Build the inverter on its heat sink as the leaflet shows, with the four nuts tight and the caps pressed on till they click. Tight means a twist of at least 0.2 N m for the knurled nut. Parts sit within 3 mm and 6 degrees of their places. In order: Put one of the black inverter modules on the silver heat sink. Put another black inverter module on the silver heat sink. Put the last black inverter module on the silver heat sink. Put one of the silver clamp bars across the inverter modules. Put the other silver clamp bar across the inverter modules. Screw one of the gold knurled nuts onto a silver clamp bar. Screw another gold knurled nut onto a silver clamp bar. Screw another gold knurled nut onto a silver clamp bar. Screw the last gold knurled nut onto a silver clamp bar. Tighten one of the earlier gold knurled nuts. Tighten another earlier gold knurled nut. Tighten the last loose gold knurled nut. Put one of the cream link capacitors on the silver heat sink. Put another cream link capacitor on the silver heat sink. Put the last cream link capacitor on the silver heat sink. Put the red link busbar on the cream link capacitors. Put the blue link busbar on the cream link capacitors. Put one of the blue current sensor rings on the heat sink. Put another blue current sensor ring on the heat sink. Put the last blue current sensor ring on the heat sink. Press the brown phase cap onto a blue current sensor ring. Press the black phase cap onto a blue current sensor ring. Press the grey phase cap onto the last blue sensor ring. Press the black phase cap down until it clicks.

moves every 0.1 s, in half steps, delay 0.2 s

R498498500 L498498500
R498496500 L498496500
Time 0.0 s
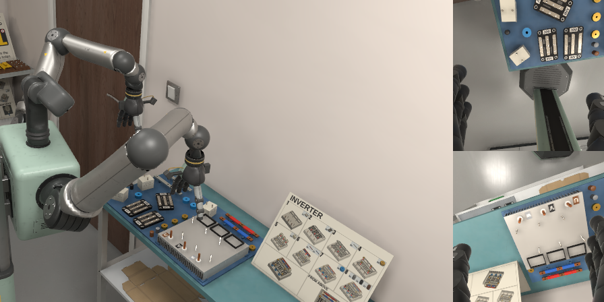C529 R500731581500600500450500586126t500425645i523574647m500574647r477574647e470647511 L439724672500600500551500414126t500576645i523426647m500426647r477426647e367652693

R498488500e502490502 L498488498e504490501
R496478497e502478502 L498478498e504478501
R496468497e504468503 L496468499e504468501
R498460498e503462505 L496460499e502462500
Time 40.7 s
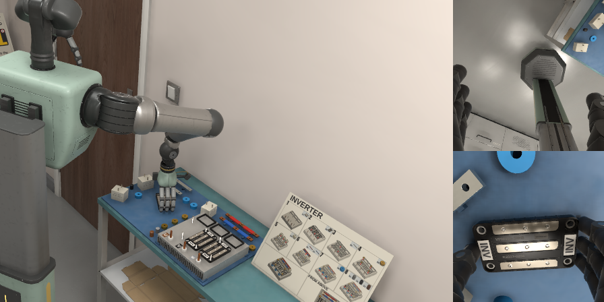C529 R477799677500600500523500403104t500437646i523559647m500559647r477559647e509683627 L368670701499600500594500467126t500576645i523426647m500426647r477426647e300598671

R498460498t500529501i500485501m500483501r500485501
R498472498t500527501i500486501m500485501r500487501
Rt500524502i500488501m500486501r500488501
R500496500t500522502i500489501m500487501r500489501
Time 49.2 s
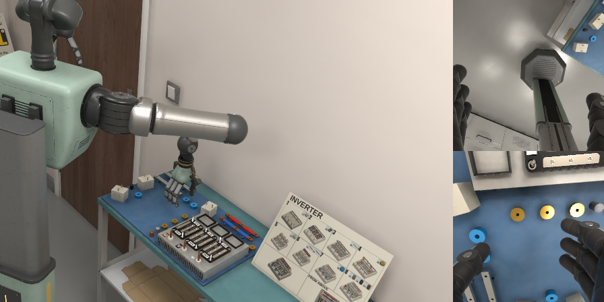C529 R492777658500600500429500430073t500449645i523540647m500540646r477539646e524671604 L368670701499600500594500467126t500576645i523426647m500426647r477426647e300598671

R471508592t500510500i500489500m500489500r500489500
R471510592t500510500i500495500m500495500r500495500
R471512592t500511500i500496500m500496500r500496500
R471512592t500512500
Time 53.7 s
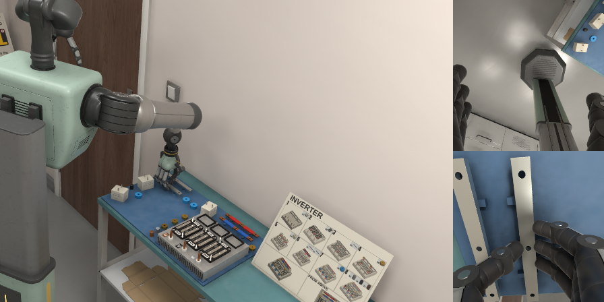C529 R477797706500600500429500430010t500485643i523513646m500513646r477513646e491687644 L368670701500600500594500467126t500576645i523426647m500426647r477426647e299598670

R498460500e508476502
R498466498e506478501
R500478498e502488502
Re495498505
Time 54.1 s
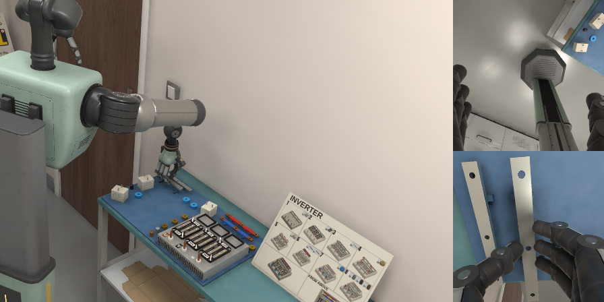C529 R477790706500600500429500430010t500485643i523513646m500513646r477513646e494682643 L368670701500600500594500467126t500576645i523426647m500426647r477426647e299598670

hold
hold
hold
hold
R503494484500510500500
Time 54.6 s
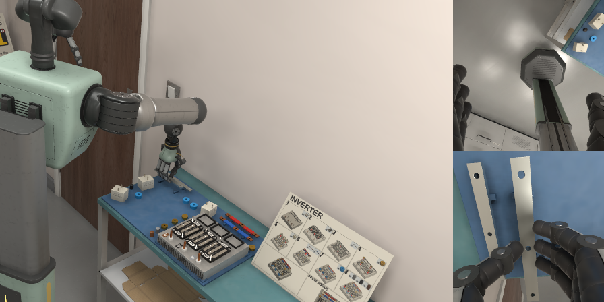C529 R477789706500600500429500430010t500485643i523513646m500513646r477513646e494681643 L368670701500600500594500467126t500576645i523426647m500426647r477426647e299598670

R506490471500522500500
R514488450500538500500
R520484433500552500500
R524480421500564500500
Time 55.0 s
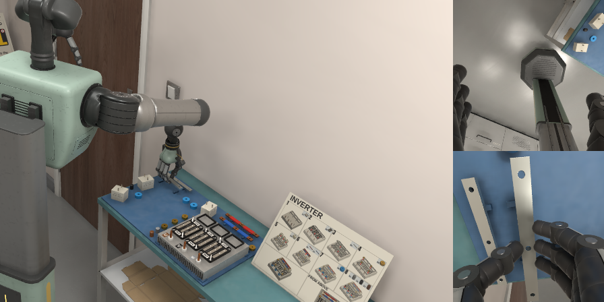C529 R478788700500600500418500443010t500485643i523513646m500513646r477513646e500681638 L368670701500600500594500467126t500576645i523426647m500426647r477426647e299598670

R527478416500570500500
R526478411500572502500
R527478409500572502500e551492421
R526480413500572502500e545486421
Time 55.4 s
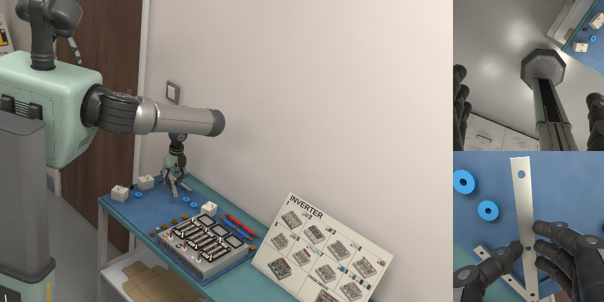C529 R485784682499600500400499491010t500485643i523513646m500513646r477513646e513682621 L368670701500600500594500467126t500576645i523426647m500426647r477426647e299598670

R526478413500572502500
R526478411500572500500
R527480409500574500500
R524480411500572502500
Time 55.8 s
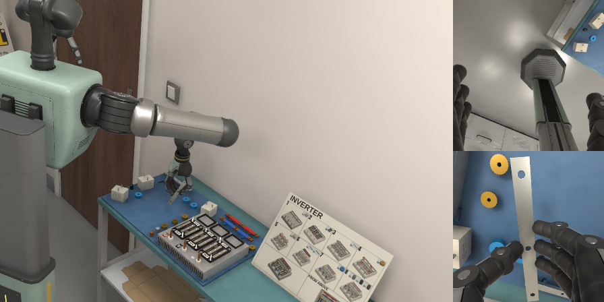C529 R491779663499600501410498544010t500485643i523513646m500513646r477513646e523679602 L368670701500600500594500467126t500576645i523426647m500426647r477426647e300598671

R524482411500572502500
R526484411500574500500
R526486411500572500500
R524486413500572500500
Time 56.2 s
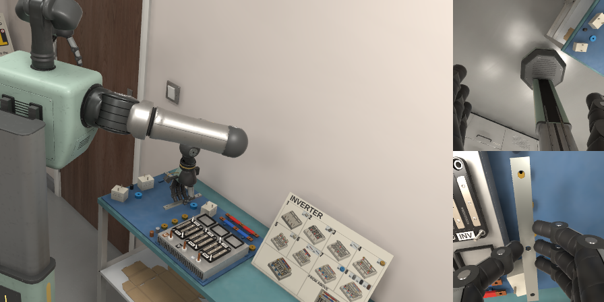C529 R497776644499600502448497585010t500485643i523513646m500513646r477513646e527675582 L368670701500600500594500467126t500576645i523426647m500426647r477426647e300598671

R524488413500572500500
R524488413502570500500
R524488411502572500500
R524486413500572500500
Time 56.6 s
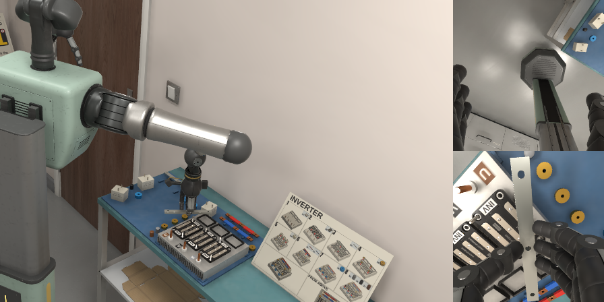C529 R503774625500600504500496600010t500485643i523513646m500513646r477513646e527667561 L368670701499600500594500467126t500576645i523426647m500426647r477426647e300598671

R524488413500572500500
R523490417500566498500
R521494427500560498500e474468438
R514506444500546500500
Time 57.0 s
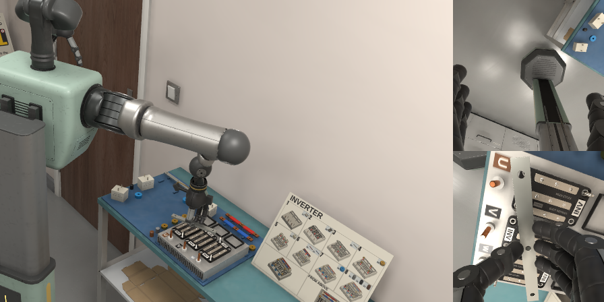C529 R509772606502600504551496586010t500485643i523513646m500513646r477513646e522657544 L368670701499600500594500467126t500576645i523426647m500426647r477426647e300598671

R510518463500530500500
R504528478500516500500
R499530494
R498524498
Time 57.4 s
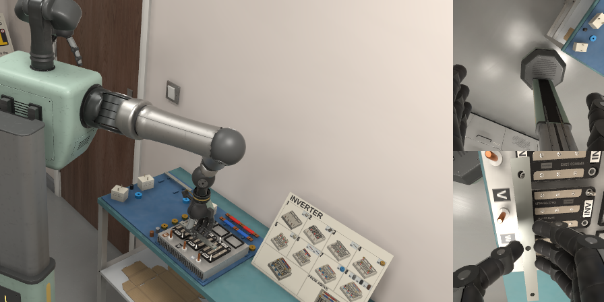C529 R512776597503600503572496570010t500485643i523513646m500513646r477513646e520655539 L368670701499600500594500467126t500576645i523426647m500426647r477426647e300598671

R496514499
R496504499
hold
R496496497500500498500
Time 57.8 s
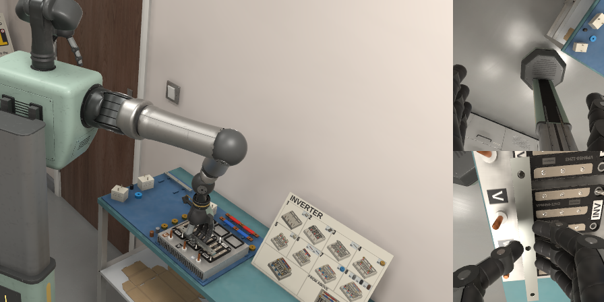C529 R512780597503600503572496570010t500485643i523513646m500513646r477513646e521656541 L368670701499600500594500467126t500576645i523426647m500426647r477426647e300598671

hold
R498498500
hold
R498500500
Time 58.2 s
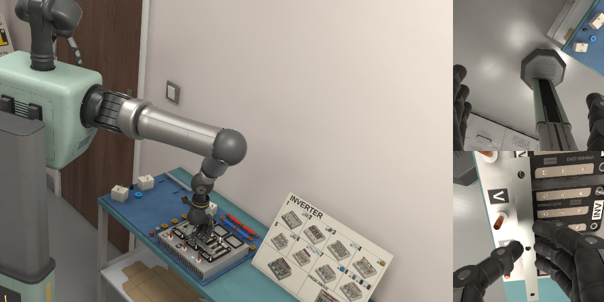C529 R512780597503600503572495570010t500485643i523513646m500513646r477513646e521656541 L368670701499600500594500467126t500576645i523426647m500426647r477426647e300598671

R498500498
R498504498t500521490r500486494
R498506498
R498508500
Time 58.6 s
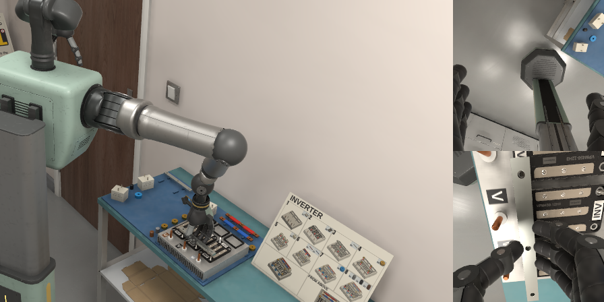C529 R512781597503600503572495570010t500485643i523513646m500513646r477513646e521657542 L368670701499600500594500467126t500576645i523426647m500426647r477426647e300598671

R498508500
R496504497
R496500497
hold
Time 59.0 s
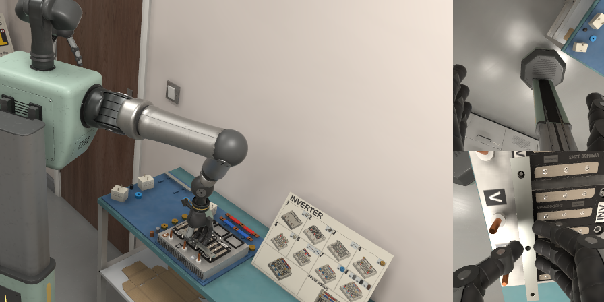C529 R512783597503600503572495570010t500485644i523513646m500513646r477513646e521658543 L368670701499600500594500467126t500576645i523426647m500426647r477426647e300598671

hold
hold
hold
R496498499
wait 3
R496504499
R496512499
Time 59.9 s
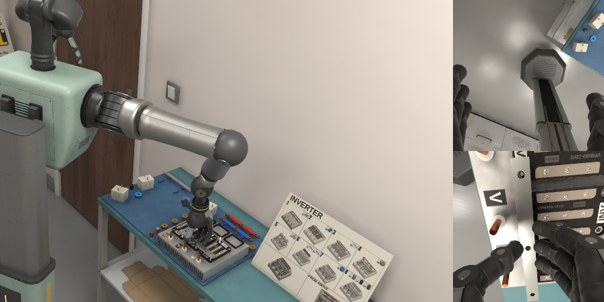C529 R512783597503600503572495570010t500485644i523513646m500513646r477513646e521658543 L368670701499600500594500467126t500576645i523426647m500426647r477426647e300598671

R496514497
R498510498
hold
hold
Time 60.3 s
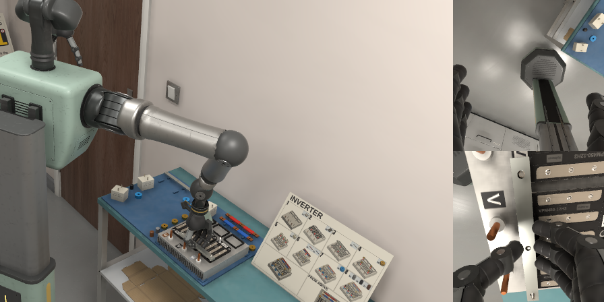C529 R512787597503600503572495570010t500485644i523513646m500513646r477513646e522659545 L368670701499600500594500467126t500576645i523426647m500426647r477426647e300598671

hold
Rt500511496i500493497m500494498r500493497
R496498499t500499500i500499500m500499500r500499500
Ri500501500m500501500r500501500
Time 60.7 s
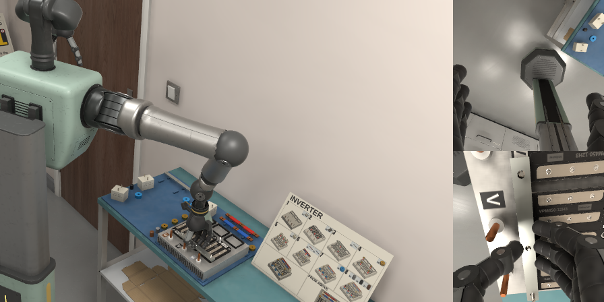C529 R512787597503600503572495570011t500485644i523513646m500513646r477513646e522659545 L368670701499600500594500467126t500576645i523426647m500426647r477426647e300598671

hold
Rt500500499i500501500m500501500r500501500
Rt500499500i500501500m500501500r500501500
Rt500497500i500503500m500503500r500503500
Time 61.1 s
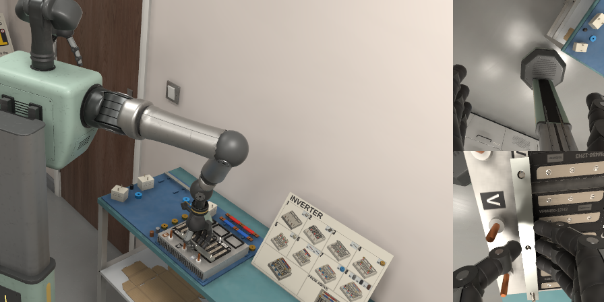C529 R512787597503600503572495570014t500483644i523515646m500515646r477515646e522659545 L368670701499600500594500467126t500576645i523426647m500426647r477426647e300598671

Rt500498500
Rt500499500i500503500m500503500r500503500
Rt500501500m500503500r500501500
Ri500501500m500502500
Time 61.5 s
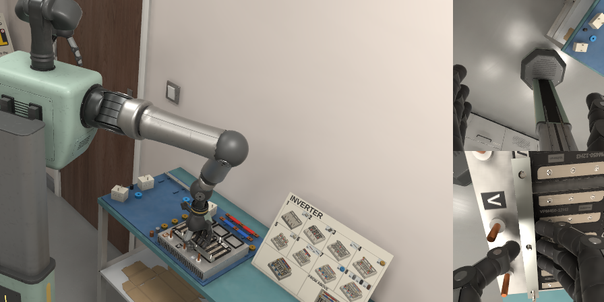C529 R511787597503600503572495570018t500481644i523517646m500517646r477517646e522659545 L368670701499600500594500467126t500576645i523426647m500426647r477426647e300598671

Rm500501500r500499500
R498496498m500499500
R498490498
R498478502t500499500i500501500m500501500r500501500
R496464507t500498500r500502500
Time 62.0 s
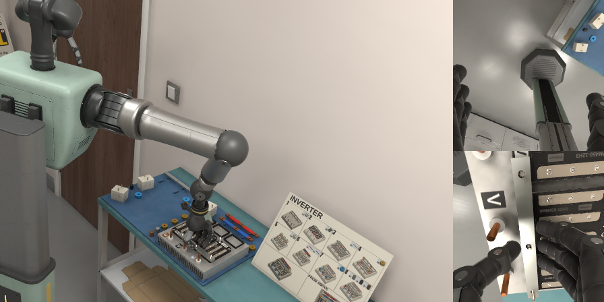C529 R512786597503600503572495570018t500482644i523518646m500518646r477517646e522659544 L368670701499600500594500467126t500576645i523426647m500426647r477426647e300598671

R492460521t500495501i500504500m500504500r500505500
R489462543t500494501i500505500m500504500r500505500
R484472568
R481486586498500502500
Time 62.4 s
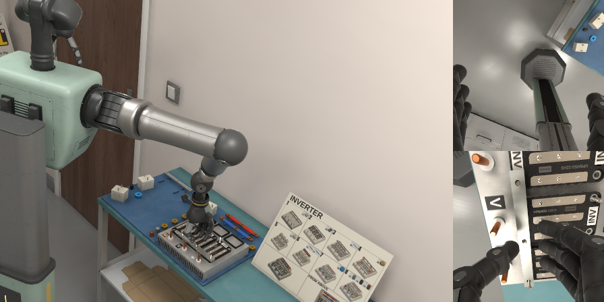C529 R510778602503600504572495570024t500479644i523521646m500521646r477521646e522658544 L368670701499600500594500467126t500576645i523426647m500426647r477426647e300598671

R480494600
R479498606
R477498603
R476496599498500500500e509532604
